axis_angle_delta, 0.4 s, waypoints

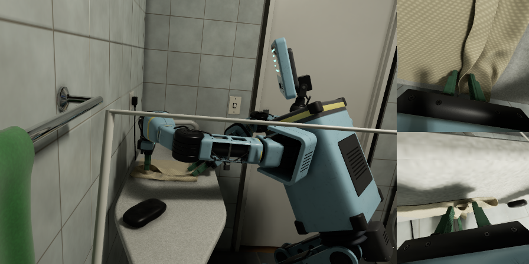R 428 305 897, 36 72 -59, -90 45 -1, 43. L 571 438 906, 1 0 -100, -68 73 -1, 26. Camera -317 1166 1374, 63 -74 -25, -74 -66 9

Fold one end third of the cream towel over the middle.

right position: 0.3 -0.4 -0.1; rotation: 0.96 0.29 -0.03 0.1; gripper: 3.1
left position: 0.1 -0.1 -0.1; gripper: 1.4
